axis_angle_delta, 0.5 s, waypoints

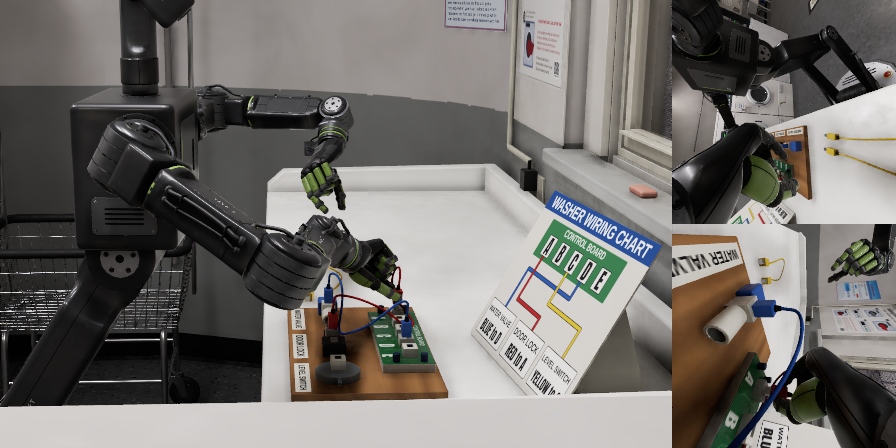R 460 35 931, 74 8 -67, -1 99 11, 4, tips 13 34 125, 15 60 126, 7 45 63, -10 43 56, -22 42 51. L 344 320 1033, 40 -41 -82, 72 69 0, 17, tips 15 -24 125, 15 -70 126, 7 -43 74, -10 -40 66, -22 -39 59. Base. Camera 376 -1820 1478, -1 98 -22, 100 1 0

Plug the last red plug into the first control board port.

right position: 0.1 -0.1 -0.5; rotation: 1.00 -0.07 0.03 1.4; gripper: 0.0; thumb: 0.4 2.2 -0.8; index: 0.4 -2.3 -0.9; middle: 0.0 0.0 0.0; ring: 0.0 0.0 0.0; little: 0.0 0.0 0.0
left gripper: 1.7; thumb: 0.0 0.1 0.0; index: 0.0 0.0 0.0; middle: 0.0 0.0 0.0; ring: 0.0 0.0 0.0; little: 0.0 0.0 0.0
base: 0.0 0.0 0.0
